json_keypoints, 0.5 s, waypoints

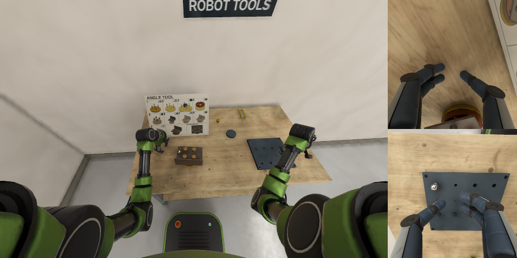R 464 -550 98, -1 1 -100, -17 99 1, 25, tips 0 -21 145, 12 21 147, -12 21 147. L 544 202 33, 0 0 -100, 84 -54 0, 28, tips 0 23 146, 12 -22 147, -12 -22 146. Base. Head 0 52. Camera 109 -1 786, 62 0 -79, 0 -100 0
{"right": {"points": [464.7, -550.5, 217.5, 467.9, -571.9, 97.3, 460.2, -527.4, 97.7], "thumb": [0.0, -21.4, 145.4], "index": [11.5, 21.0, 146.6], "middle": [-11.5, 20.7, 146.9]}, "left": {"points": [544.5, 201.7, 152.8, 564.5, 188.8, 32.8, 523.9, 214.5, 32.9], "thumb": [0.0, 23.2, 145.7], "index": [11.5, -22.4, 147.0], "middle": [-11.5, -21.6, 146.3]}, "base": [0.0, 0.0, 0.000], "head": [0.001, 0.901]}

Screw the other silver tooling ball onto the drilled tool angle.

{"right": {"points": [454.1, -597.8, 183.4, 457.5, -620.0, 63.4, 449.9, -575.7, 63.4], "thumb": [0.0, -21.4, 145.5], "index": [11.5, 20.9, 146.7], "middle": [-11.5, 20.6, 146.9]}, "left": {"points": [544.5, 201.6, 152.9, 564.3, 188.8, 32.8, 524.0, 214.3, 32.9], "thumb": [0.0, 23.3, 145.6], "index": [11.5, -22.5, 147.0], "middle": [-11.5, -21.7, 146.3]}, "head": [-0.001, 0.901]}
